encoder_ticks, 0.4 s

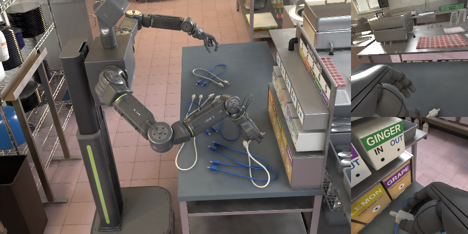R joints 54 45 -46 87 44 -78 112, 650 -286 173, 39 52 -76, 37 -84 -39, 10, tips 12 29 104, 18 52 106, 4 51 105, -8 36 47, -18 35 43. L joints 89 92 -98 96 89 -34 44, 511 487 201, 25 -44 -86, -87 -49 0, 27, tips 13 -19 105, 20 -59 105, 5 -59 105, -8 -34 56, -18 -33 50. Torso joints 733. Base. Camera 427 -1631 1178, -6 83 -55, 100 2 -9
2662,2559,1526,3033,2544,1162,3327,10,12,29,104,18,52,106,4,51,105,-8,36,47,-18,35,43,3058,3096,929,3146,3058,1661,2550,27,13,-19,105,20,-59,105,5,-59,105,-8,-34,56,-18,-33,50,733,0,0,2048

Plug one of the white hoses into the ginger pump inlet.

2814,2501,1428,2833,2590,1116,3436,0,15,56,91,17,35,99,4,39,99,-9,36,47,-18,35,43,3061,3097,931,3146,3059,1656,2550,27,13,-19,105,20,-59,105,5,-58,105,-9,-34,56,-17,-33,50,730,0,0,2048
